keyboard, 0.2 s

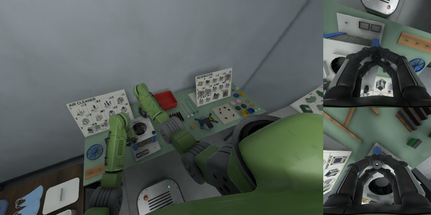R -122 713 490, 0 100 0, 87 0 -49, 0, tips 19 -5 147, 18 7 147, -18 7 147, -18 -5 147. L -200 713 276, 0 100 0, -82 0 -57, 0, tips 19 4 147, 18 -6 147, -18 -5 146, -18 6 146. Base. Head -21 52. Camera 888, 0 79 62, 100 0 0

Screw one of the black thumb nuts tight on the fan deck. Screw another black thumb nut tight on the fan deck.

R> f1 w1 e22 thumb 0 18 -13 index 0 -24 -20 middle 0 -25 -20 ring 0 25 -21 L> e22 thumb -1 -12 -10 index 0 16 -15 middle 0 16 -14 ring 0 -17 -15
